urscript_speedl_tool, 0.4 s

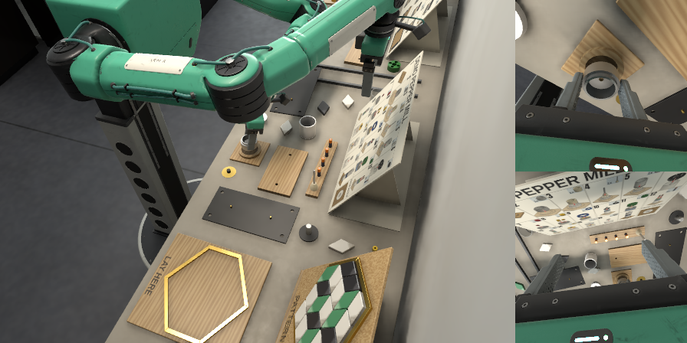R 212 645 813, 0 100 0, -37 0 -93, 110. L -113 916 894, -21 98 -3, 14 0 -99, 50. Base. Camera 975, -7 77 64, 100 10 0

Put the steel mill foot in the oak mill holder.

speedl(in_tool([0.000, -0.001, 0.000, 0.00, 0.00, 0.00]), a=5) # right
rq_move(0) # right
speedl(in_tool([0.009, 0.000, 0.026, 0.00, 0.00, 0.00]), a=5) # left
rq_move(159) # left
set_base([0.000, 0.000, 0.000])
